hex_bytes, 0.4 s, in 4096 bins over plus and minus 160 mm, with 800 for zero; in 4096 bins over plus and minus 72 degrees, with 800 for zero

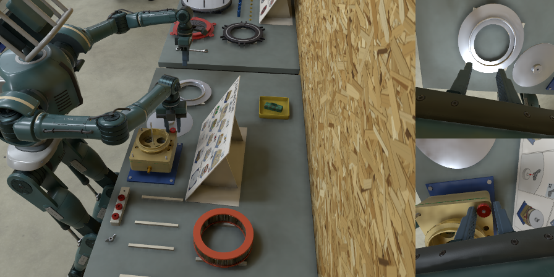R -146 1083 1210, 0 100 0, 100 0 1, 32. L -111 1047 1624, -2 98 -17, -10 -18 -98, 43. Base. Camera 2019, -1 68 73, 100 1 0

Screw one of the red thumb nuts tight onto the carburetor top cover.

8017F88097FF800790B668008008008008008009B0800800800
